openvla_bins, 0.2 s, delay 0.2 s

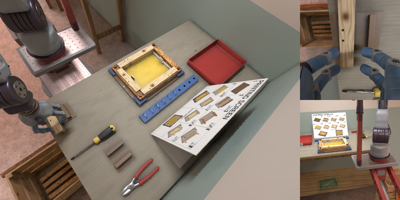R -394 87 599, -10 42 90, 76 -56 34, 38, tips 18 -27 146, 18 27 146, -18 27 146, -18 -27 146. Base. Camera 1505, 10 -43 -90

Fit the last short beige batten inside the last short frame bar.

127 130 130 128 128 128 76 128 128 128 128 128 128 128 128 128 128 128 128 128 128 128
